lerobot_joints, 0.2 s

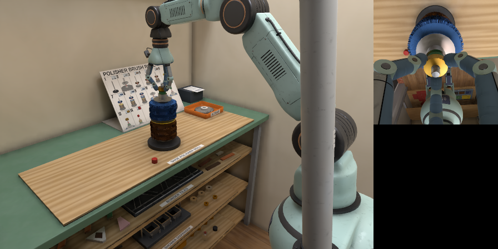R joints 2 27 62 0 81 124, 566 -21 256, 0 0 -100, -59 -81 1, 27, tips 0 -22 147, 18 11 146, -19 12 146. Torso joints 204. Base. Camera -182 671 535, 61 -68 -40, -75 -67 0
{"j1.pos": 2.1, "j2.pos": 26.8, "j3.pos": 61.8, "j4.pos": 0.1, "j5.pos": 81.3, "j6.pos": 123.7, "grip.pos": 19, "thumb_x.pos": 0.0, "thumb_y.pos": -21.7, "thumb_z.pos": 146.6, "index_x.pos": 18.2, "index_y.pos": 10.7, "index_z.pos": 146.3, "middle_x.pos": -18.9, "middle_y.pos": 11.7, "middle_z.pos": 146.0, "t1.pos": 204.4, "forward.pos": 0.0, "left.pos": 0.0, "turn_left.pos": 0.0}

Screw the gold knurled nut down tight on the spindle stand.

{"j1.pos": 2.0, "j2.pos": 26.5, "j3.pos": 62.1, "j4.pos": 0.0, "j5.pos": 81.3, "j6.pos": 148.9, "grip.pos": 9, "thumb_x.pos": 0.0, "thumb_y.pos": -7.1, "thumb_z.pos": 140.3, "index_x.pos": 1.9, "index_y.pos": 3.1, "index_z.pos": 138.3, "middle_x.pos": -5.1, "middle_y.pos": -0.5, "middle_z.pos": 138.0, "t1.pos": 204.4, "forward.pos": 0.0, "left.pos": 0.1, "turn_left.pos": 0.0}
